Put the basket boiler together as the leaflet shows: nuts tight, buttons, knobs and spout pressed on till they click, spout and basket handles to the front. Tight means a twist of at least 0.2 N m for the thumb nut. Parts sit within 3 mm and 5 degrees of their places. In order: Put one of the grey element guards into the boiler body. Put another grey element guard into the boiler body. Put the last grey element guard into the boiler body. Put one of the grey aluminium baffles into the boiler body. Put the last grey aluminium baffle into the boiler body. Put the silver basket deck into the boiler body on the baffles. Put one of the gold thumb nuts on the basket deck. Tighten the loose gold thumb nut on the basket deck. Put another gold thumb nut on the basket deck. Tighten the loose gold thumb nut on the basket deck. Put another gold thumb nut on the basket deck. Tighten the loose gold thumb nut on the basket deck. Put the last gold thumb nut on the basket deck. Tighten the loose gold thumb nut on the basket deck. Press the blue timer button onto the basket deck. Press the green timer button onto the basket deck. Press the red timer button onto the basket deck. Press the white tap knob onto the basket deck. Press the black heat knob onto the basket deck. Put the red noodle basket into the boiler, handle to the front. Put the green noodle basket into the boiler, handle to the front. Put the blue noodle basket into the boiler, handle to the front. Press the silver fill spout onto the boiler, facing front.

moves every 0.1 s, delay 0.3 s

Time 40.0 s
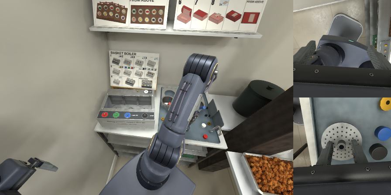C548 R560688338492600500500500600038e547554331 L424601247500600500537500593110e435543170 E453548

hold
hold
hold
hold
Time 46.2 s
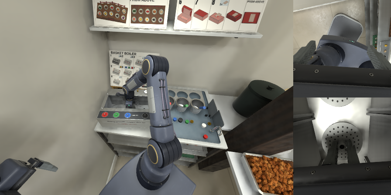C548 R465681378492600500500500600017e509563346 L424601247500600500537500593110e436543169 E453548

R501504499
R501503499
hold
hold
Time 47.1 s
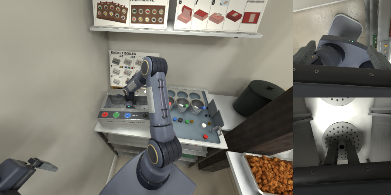C548 R466684378492600500500500600017e508564347 L424601247500600500537500593110e436543169 E453548

hold
hold
hold
R500485499
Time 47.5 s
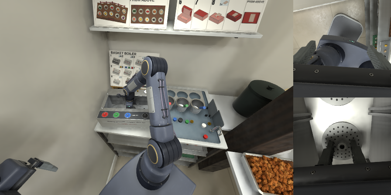C548 R466684378492600500500500600034e508565347 L424601247500600500537500593110e436543169 E453548

R500471498
R500461498
R502458498500501500500
R507454499500507500500
R516455498500514499490
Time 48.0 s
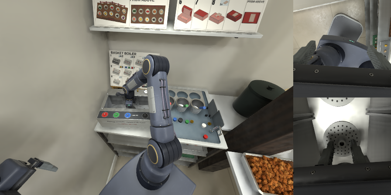C548 R466680378492600500500500600034e510561344 L424601247500600500537500593110e436543169 E453548

R529459495500517499500
R540466492499517499500
R550476489499516499500
R555484489500514499500
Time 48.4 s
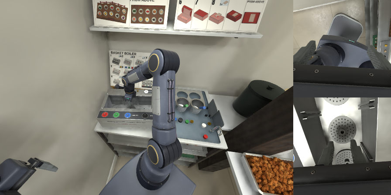C548 R469660378492600501510500599034e517552335 L424601247500600500537500593110e436543169 E453548

R553491488500513499500
R553494488499513499500
R552496488499513499500
R553496488500513499500
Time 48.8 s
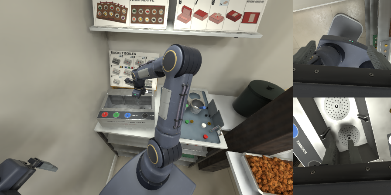C548 R485650375493600502530500595024e528544322 L424601247500600500537500593110e436543170 E453548

R555495489500513499500
R556494489499514499500
R556494489499514499500
R555494488499513499500
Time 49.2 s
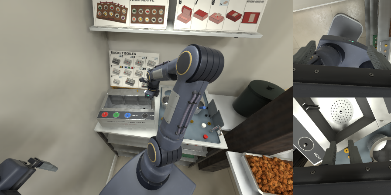C548 R510647370495600503550500586024e536540311 L424601247500600500537500593110e436543170 E453548

R556494487500513499500
R555494487500513499500
R554496487499513499500
R553497487499514499500
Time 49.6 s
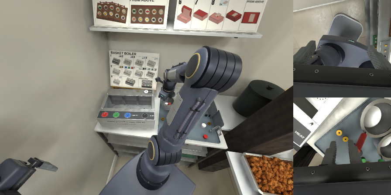C548 R533645366496600503566500575024e539538303 L424601247500600500537500593110e436543170 E453548

R552497488499514499500
R555496488500514499500
R556496488500513500500
R556496488499513500500
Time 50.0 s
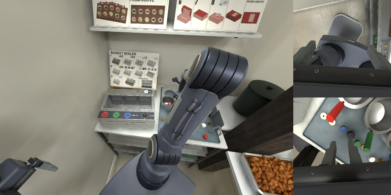C548 R556643361498600503580500561024e539537300 L424601247500600500537500593110e436543170 E453548

R555496488499513499500
R554495488499513499500
R555495488500514499500
R554495489500514499500
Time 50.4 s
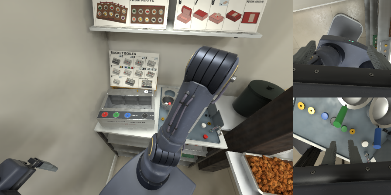C548 R580642357498600502590501543024e539539307 L424601247500600500537500593110e436543170 E453548

R554497488499513499500
R554500488499513499500
R552508489500514499500
R546516490500516500500
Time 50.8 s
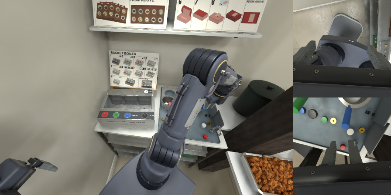C548 R603640353499600502597500525024e542545318 L424601247500600500537500593110e435543170 E453548

R537527491499517500500
R526534494499516499500
R513534497500511499500
R505527499500506499500
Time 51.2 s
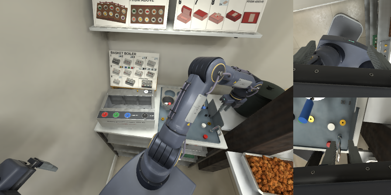C548 R624643349500600501600500504024e554557330 L424601247500600500537500593110e435543170 E453548

R500515499500503500500
R499504499
hold
hold
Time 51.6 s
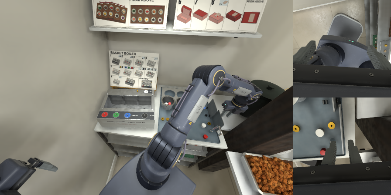C548 R632657348500600500599500487024e561567335 L424601247500600500537500593110e435543170 E453548

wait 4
R499499499
hold
hold
R499512498500500499500
R499524497
R499526497
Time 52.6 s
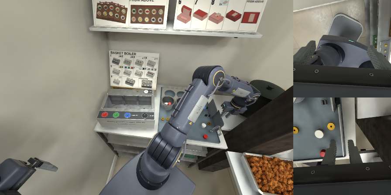C548 R632658347500600500599500486024e561567335 L424601247500600500537500593110e435543170 E453548

R500521498
R500512498
hold
hold
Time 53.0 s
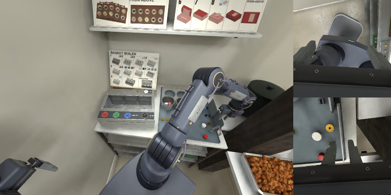C548 R632666347500600499599500486024e563570337 L424601247500600500537500593110e435543170 E453548

R499498500500500500476
hold
hold
hold
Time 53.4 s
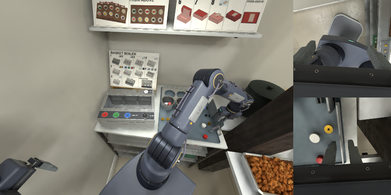C548 R632669347501600500599499486024e564572337 L424601247500600500537500593110e435543170 E453548

hold
hold
hold
hold
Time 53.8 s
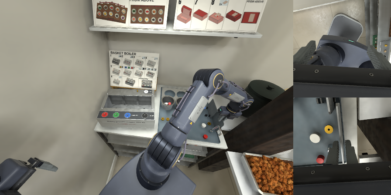C548 R632669347500600499599499486006e564572337 L424601247500600500537500593110e435543170 E453548

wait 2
R500485498
R500470497
R500459498
R499458499
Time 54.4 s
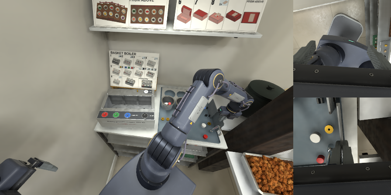C548 R632669347500600499599500486002e564572337 L424601247500600500537500593110e435543170 E453548

R500457501
R500458501
R499457500
R497455499
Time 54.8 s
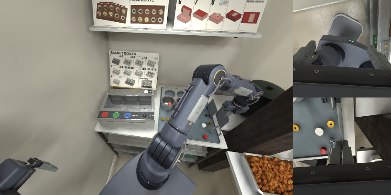C548 R632652346501600499599499486002e561565334 L424601247500600500537500593110e435543170 E453548

R489453501
R478453504501499500500
R465459505
R456469506500499500500
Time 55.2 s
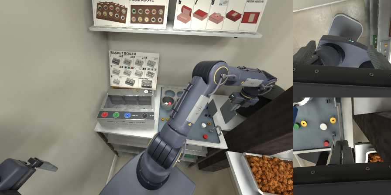C548 R631634347501600499599499486002e557559330 L424601247500600500537500593110e435543170 E453548

R451479509
R449486510500499501500
R446491509500498501500
R444493509
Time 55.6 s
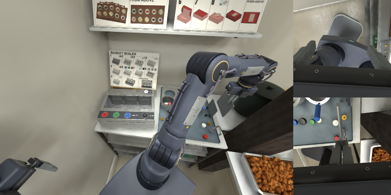C548 R616619349501600500599499488002e546547321 L424601247500600500537500593110e435543170 E453548

R444494509
R444495509500499501500
R445495509
R447495509500499500500
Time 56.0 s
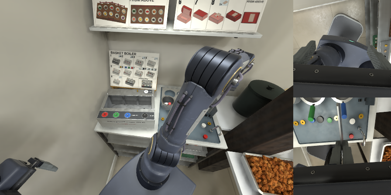C548 R593615353501600500599499489002e538538303 L424601247500600500537500593110e435543170 E453548

R445495509500499500500
R443496509500499501500
R445496509500499501500
R445495511
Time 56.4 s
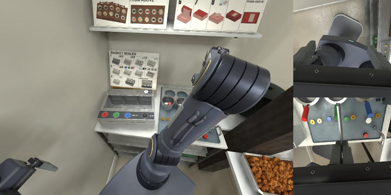C548 R570613356501600500600499491002e539535289 L424601247500600500537500593110e435543170 E453548

R445494510500499501500
R446495508
R446494508500499501500
R446492509
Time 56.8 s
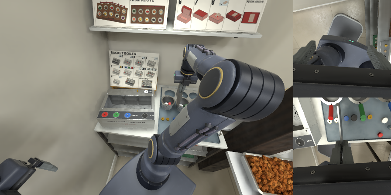C548 R547612360501600500600499492002e540535284 L424601247500600500537500593110e436543170 E453548

R447493509500499500500
R445495509500498500500
R447495509
R447494509500499501500
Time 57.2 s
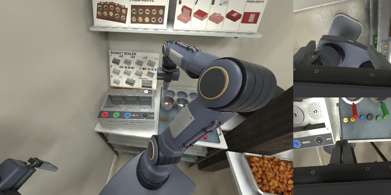C548 R524609364501600499600499493002e542536288 L424601247500600500537500593110e436543170 E453548

R447494509
R447495509500499501500
R447495510
R447494510
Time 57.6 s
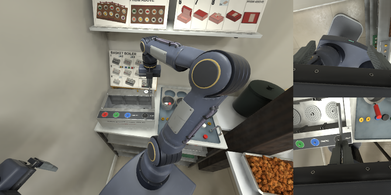C548 R501607367501600499600499495002e540537299 L424601247500600500537500593110e436543170 E453548

R449494509500499500500
R449496508
R449502507501498501500
R449510506
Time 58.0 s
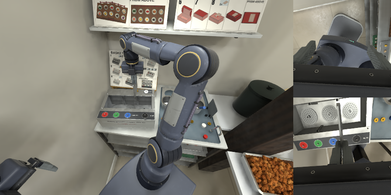C548 R479605371501600499600499496002e534540314 L424601247500600500537500593110e436543170 E453548

R457525506
R468538506500499500500e478517524
R483543504
R494541501
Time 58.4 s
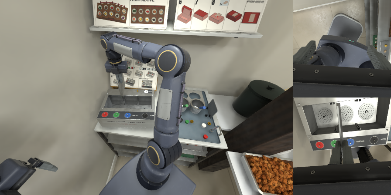C548 R457608374500600499600500498002e522545326 L424601247500600500537500593110e436543170 E453548

R500535499
R502527499
R502514500
hold
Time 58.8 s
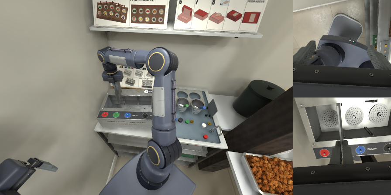C548 R450625375501600499600499499002e515551334 L424601247500600500537500593110e436544169 E453548

hold
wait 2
R501499499
R502499499
hold
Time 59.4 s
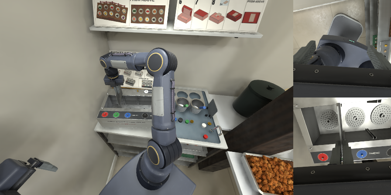C548 R450631375501600499600499499002e514552335 L424601247500600500537500593110e436543169 E453548

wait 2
R501500499499499500500
R501503499498499500500
R501505500496500501500
R501505500
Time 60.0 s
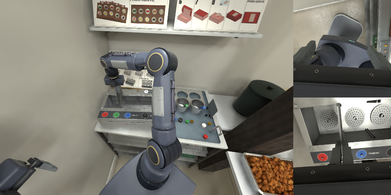C548 R451631375501600499600499499002e514552335 L424601247500600500537500593110e436543169 E453548

R501504499499500500500
R500504498
R499504498500500500500
R500503499
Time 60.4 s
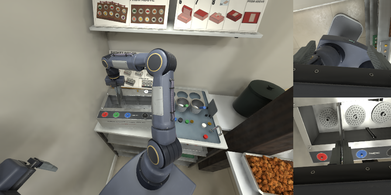C548 R451633375500600494600500499002e514553337 L424601247500600500537500593110e436543169 E453548

R501502500
R502503500
R502504499
R501505498
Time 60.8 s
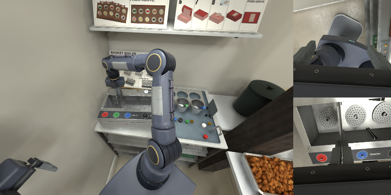C548 R450635375500600494600500499002e513554338 L424601247500600500537500593110e436543169 E453548

R500505497502500500500
R500504496
R500503496503500500500
R501504496
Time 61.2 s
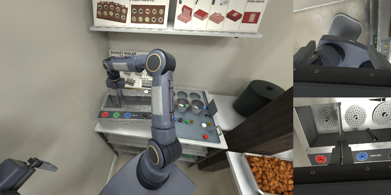C548 R451637375500600494600500499002e513554338 L424601247500600500537500593110e436543169 E453548

R500505496502500500500
hold
hold
R501499498
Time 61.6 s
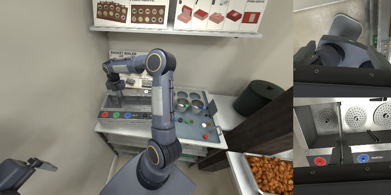C548 R451640374500600499600500499002e513553337 L424601247500600500537500593110e436543169 E453548

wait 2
R501507498
R500517497
R501526498
R501531498
